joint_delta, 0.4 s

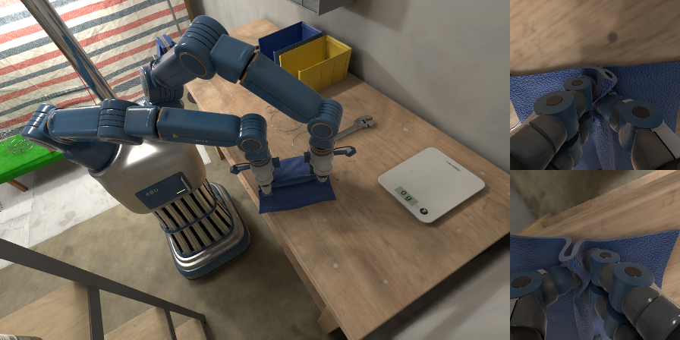R joints -43 86 17 38 -28 72 -96, 431 320 23, -2 8 -100, -91 42 5, 0, tips 0 -23 112, 15 -1 115, -15 -1 115. L joints 4 48 -44 75 15 56 114, 496 464 26, -2 2 -100, 91 -42 -3, 0, tips 0 11 118, 16 -8 120, -15 -9 120. Torso joints 161. Camera 825 170 642, -58 18 -80, 47 87 -14

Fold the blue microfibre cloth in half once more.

R494484503490504525498500t500508497i500493495m500492494 L488483491495492525505500t500483488i499512494m499513493
